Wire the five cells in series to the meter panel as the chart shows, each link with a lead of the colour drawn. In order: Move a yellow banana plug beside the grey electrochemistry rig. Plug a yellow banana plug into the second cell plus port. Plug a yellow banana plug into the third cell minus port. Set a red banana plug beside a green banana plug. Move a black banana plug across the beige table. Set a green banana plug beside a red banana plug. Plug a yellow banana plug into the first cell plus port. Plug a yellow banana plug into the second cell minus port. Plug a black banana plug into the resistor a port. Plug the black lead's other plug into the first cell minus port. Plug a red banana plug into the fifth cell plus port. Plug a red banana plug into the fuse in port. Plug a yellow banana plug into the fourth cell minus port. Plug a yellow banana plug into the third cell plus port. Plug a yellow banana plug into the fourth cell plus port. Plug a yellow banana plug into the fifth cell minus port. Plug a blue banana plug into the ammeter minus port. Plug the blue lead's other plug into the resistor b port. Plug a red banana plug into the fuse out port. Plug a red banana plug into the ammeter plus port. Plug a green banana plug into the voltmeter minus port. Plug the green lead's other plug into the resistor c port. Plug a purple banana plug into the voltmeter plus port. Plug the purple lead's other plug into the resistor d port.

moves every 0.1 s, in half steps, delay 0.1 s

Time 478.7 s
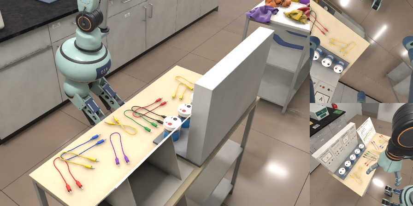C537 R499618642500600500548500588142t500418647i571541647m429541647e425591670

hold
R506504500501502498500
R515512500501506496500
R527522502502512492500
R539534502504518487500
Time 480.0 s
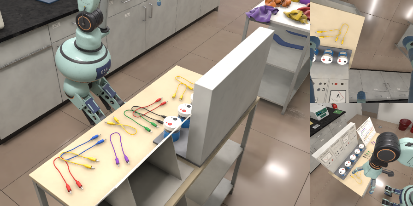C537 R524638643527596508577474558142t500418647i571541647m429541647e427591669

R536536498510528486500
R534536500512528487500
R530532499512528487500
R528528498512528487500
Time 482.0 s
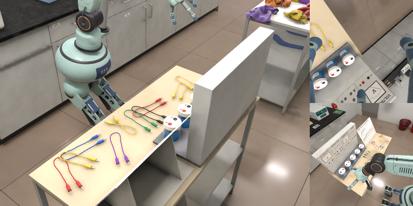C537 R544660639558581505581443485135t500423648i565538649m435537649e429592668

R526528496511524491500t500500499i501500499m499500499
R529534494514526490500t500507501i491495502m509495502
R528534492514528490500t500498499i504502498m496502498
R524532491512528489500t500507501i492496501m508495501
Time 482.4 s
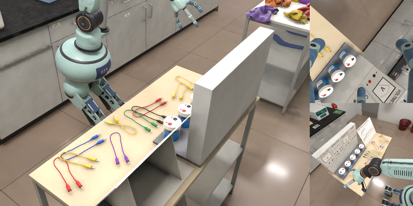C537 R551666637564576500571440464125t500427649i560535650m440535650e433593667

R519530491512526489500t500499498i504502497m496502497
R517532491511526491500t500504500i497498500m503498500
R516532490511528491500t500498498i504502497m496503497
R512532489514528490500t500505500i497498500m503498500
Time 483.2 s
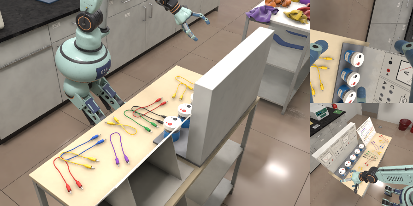C537 R557680632572568485540442429119t500433647i558534647m441534647e440595665

R501532482510528488500t500499499i501501499m499501499
R498528480510526488500t500504501i494497501m506497501
R495530482509528490500t500501500i500500499m500500499
R493530481509528490500t500506501i494496501m506496501
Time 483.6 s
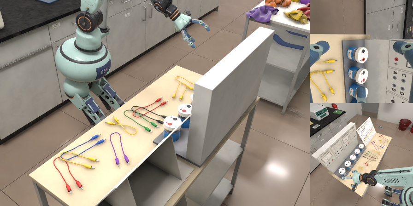C537 R557686627573563474519445419113t500435647i556532648m444532648e443596664

R491530481507528492500t500501499i500500499m500500499
R491528483507526492500t500504500i494496500m506496500
R491522487504518493500t500500499i500500499m500500499
R494514492502512494500t500505500i493496500m507496500
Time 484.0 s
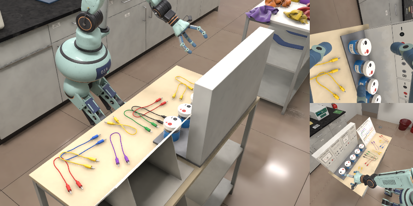C537 R555692623572560465501448414105t500438647i552530647m448530647e446598663

Rt500499500i502501500m498501500
R498502499500502500500
hold
hold
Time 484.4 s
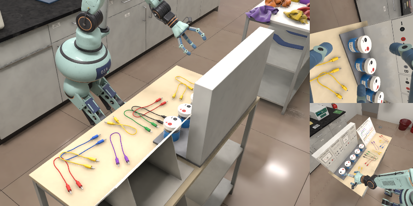C537 R555693623571559463498449414107t500438647i553531647m447531647e447598663

R501510496502502501500t500506499i497498499m503498499
R504522493504506501500t500512500i492495500m508495500
R507540485506510502500t500512500i491495500m509495500
R508552481506514502500t500508500i490494500m510494500
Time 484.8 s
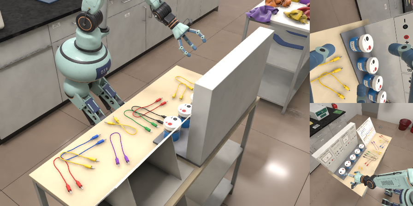C537 R555698621569561461495451413092t500447647i548527647m452527647e451600662

R509560478508518502500t500504500i490494500m510494500
R509564478510520503500t500503500i490494500m510494500
R509566478510520503500t500504500i490494500m510494500
R509568478508518500500t500511500i489494500m511494500
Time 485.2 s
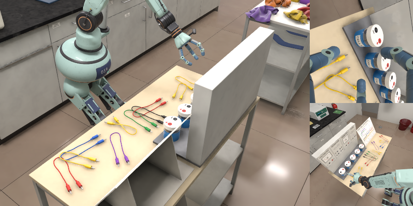C537 R557711616562565456483457411071t500452647i536521647m464521647e461606659

R509568478508518500500t500512500i489494500m511494500
R507570477510518503500t500512500i489494500m511494500
R506564479510518503500t500512500i490494500m510494500
R506560481508516502500t500512500i495497500m505497500
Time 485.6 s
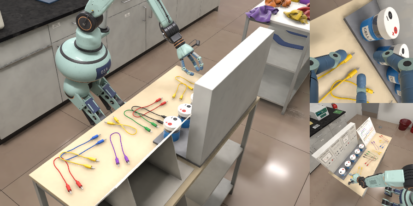C537 R558726611555569453472463412043t500467647i524514647m476514647e471615656

R505544485504512501500t500503500i497499499m503499499
R503528490504508501500t500507498i489494496m511494496
R501514496t500504500i498499500m502499500
Rt500508498i493496497m507496497
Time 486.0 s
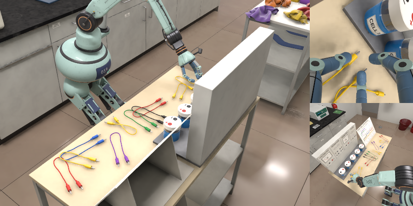C537 R559733609551571452466465413025t500476646i516509645m484510645e476620654

Rt500501501i504502502m496502502
Ri503502501
R500502500m496502502
R501508498503502497500
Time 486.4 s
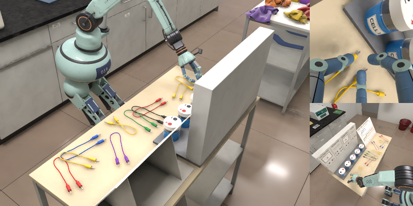C537 R559733609551571452466465413029t500477647i519511646m481511647e476620654

R501514496506502495500
R501518496507502496500
R501518496507502496500
hold
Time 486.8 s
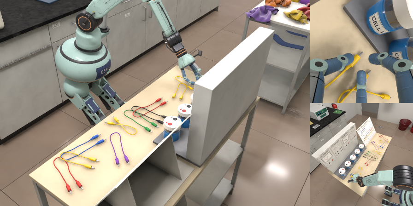C537 R559737608553572454464470412029t500477647i519512646m481511647e477622652

hold
R500500500
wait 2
R501504502496500501500
R503506503494500500500
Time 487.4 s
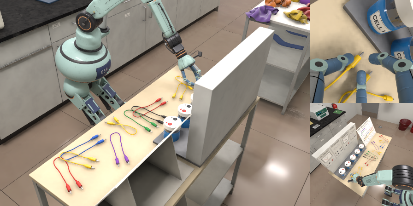C537 R559737608553571454464470412030t500477647i519512646m481511647e478622652

R503508503496500501500
R502508501
R502506501
hold
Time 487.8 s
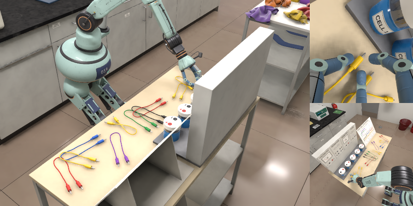C537 R560739608553571452464468412030t500477647i519512646m481511647e479624652

R500502500
R500504500
R498504499
R498504499
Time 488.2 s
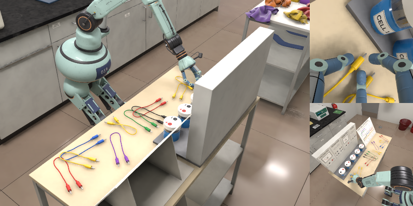C537 R560740608553570452464468413030t500477647i519512646m481511647e479624652

hold
hold
R500502500
hold
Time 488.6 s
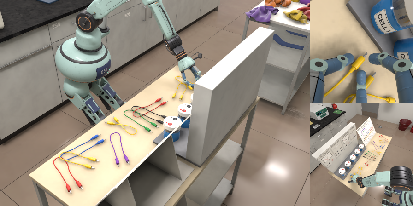C537 R560740608553570452464468413030t500477647i519512646m481511647e479624652

R500502500
R500502500
R500504500
hold
R500500500m499500500
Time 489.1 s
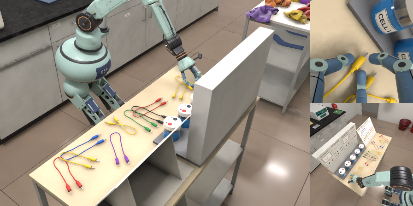C537 R560740608553570452464468413029t500477647i519512646m481512647e480625652

hold
hold
hold
hold
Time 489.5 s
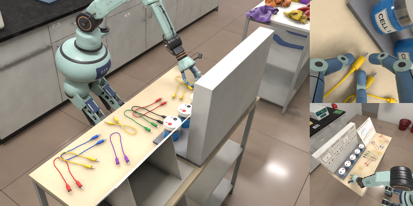C537 R560740608553570452464468412029t500477647i519512646m481511647e479624652

hold
R501500498t500501500i500499500m501499500
R499500498t500504498i495497498m505497498
R499502498t500507497i491495496m509495496
Rt500508497i490494495m510494495
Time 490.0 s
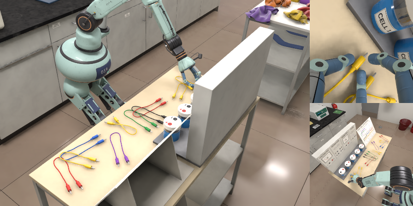C537 R560741608553570452464468412021t500480645i516509645m484509645e479625652

Rt500501502i500500502m500500502
Rt500498502i502501502m498501502
R500502500t500499502i503501503m497502503
Rt500503499i497498499m503498499
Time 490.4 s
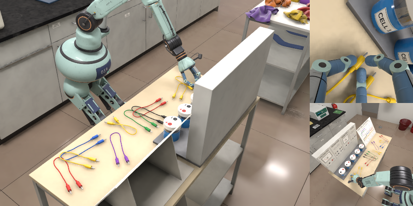C537 R560741608553570452464468412017t500482646i514508645m486508646e480625652

Rt500509496i490494495m510494495
Rt500502499i498499499m502499499
Rt500505498i495497497m506496497
Rt500508496i493496496m509493494
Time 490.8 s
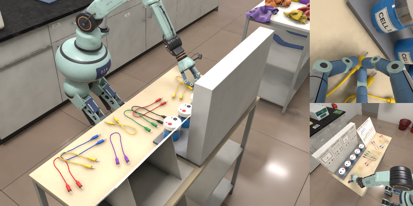C537 R560741608553570452464468413009t500485645i509505643m490507644e480625652

Rt500510495i490495494m511491493
Rt500510495m510491493
Ri494497497
Rt500508497m510490493
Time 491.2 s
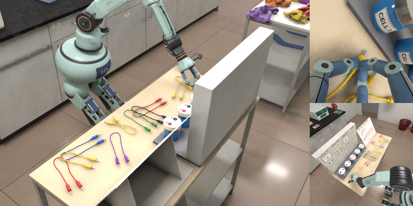C537 R560741608553570452464468413000t500489643i503501640m492507644e480625652

hold
Ri494497497m511489492
Rt500509496m512488492
Rt500505498i497498498m506494496
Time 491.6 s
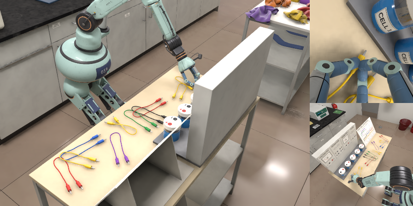C537 R560741608553570452464468413000t500489644i503501640m492507644e480625652

Rt500500499i500500499m500500499
R500500500t500498500i502501500m498501500
R500498500t500496500i503502500m497502500
Ri503502500m497502500
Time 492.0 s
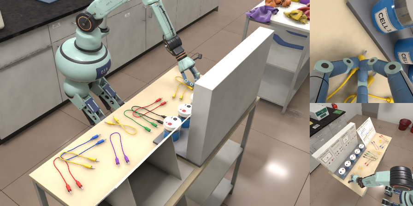C537 R560741608553570452464468412004t500487644i504502640m491508644e479625652

R500498500
Rt500497501i507504503m496501501
Rt500496502i509506505m495501502
Rt500496502i509506505m495501502
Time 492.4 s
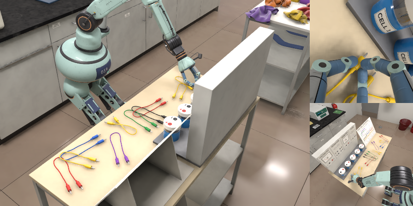C537 R560740608553570452464468413014t500483645i510505642m487510645e479624652

Ri507504504
Rt500498501m497500501
Ri503501501
hold
hold
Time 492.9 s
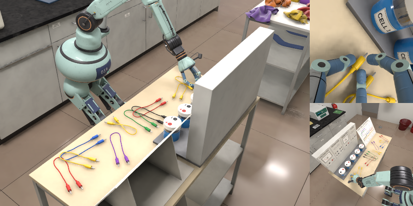C537 R560740608553570452464468413024t500480647i518510646m482510647e479624652

R500502500i500501500
hold
R501502498
R501502498
R500502500
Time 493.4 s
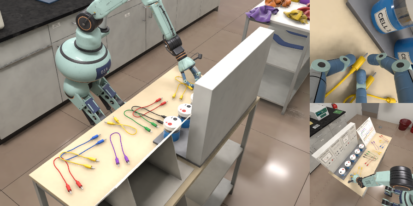C537 R560741608553570452464468413024t500480647i517510646m483510646e480625652

hold
R500504500m499501500
hold
R498506499t500498500
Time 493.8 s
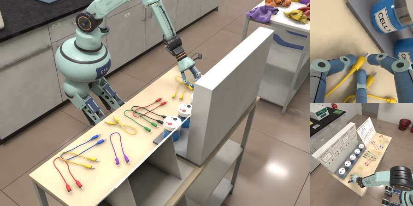C537 R560741608553570452464468413024t500481647i517510646m483510646e480625652

hold
hold
R500504500m498500501
Rt500497501
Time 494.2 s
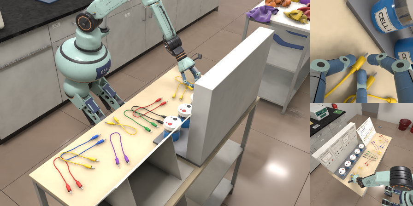C537 R560741608553570452464468413023t500481646i517510646m483510646e480625652

Rm497500501
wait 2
Rt500501500i497498499m502498499
R500506500t500507497i490494495m509494495
Rt500512494i483490491m516490491
Rt500512494i484491491m516490491
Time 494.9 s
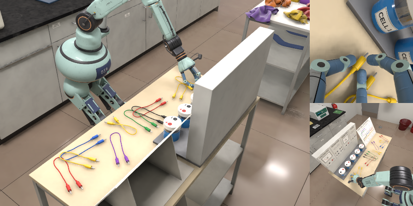C537 R560742608553570452464468412013t500485644i512507644m488508644e480625652

Rt500507497i492495496m509494495
Rt500505499i500500501m503495499
Rt500504499i502501502m502495499
Ri503501502m501495499
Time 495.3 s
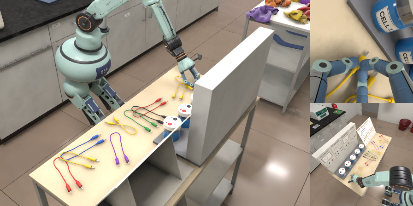C537 R560742608553570452464468413004t500486644i505503641m491507643e480625652

Rt500503499i501501501m501494499
Rt500500501i504503503m496497501
Rt500499501i505503503m496497502
hold
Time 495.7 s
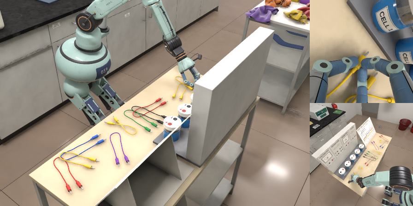C537 R560741608553570452464468413009t500485645i509505644m490507644e480625652

hold
Rt500504498i497498498m502495498
R500504500t500507497i492496496m507492495
Rt500512494i486492492m513489491
R501504498t500513493i487492491m514488489
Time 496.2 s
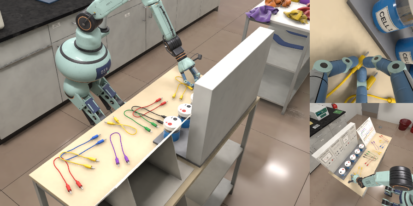C537 R560742608553570452464468413006t500486645i507504642m490507644e480625652

Rt500514493i489493493m514487489
Ri490494494
Ri491495495m513487490
Ri491495494m515489490
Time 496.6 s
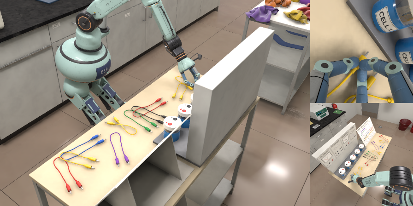C537 R560741608553570452464468413002t500488644i504502640m491507644e480625652

hold
hold
R500504500
R500502500
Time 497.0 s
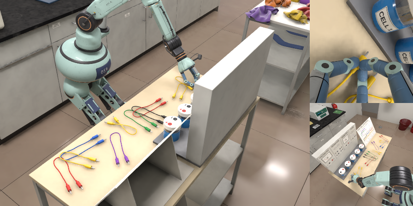C537 R560741608553570452464468413002t500488644i504502641m492507644e480625652

R500498500
R500492500
R500488500i491495495m514488489
R502484501t500509496i494497497m511490492
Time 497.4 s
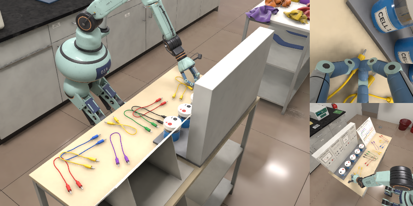C537 R559740608553570452464468413000t500490643i503501640m494506643e479624652

R502480501t500498503i506505507m498499503
R502478499t500499503i505504507
R500502500t500501502m499498502
Rt500504501i499500502m503497501
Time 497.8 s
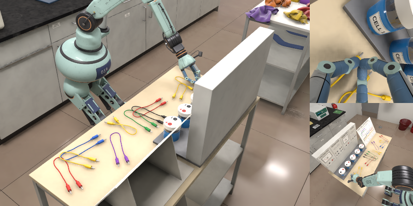C537 R560736608553570452464468413003t500489646i508504646m492505646e478622653

Rt500505500i496498500
R500498500t500505500m504497500
Rt500504498i495498497m504497497
Rt500507497i491495495m509495495
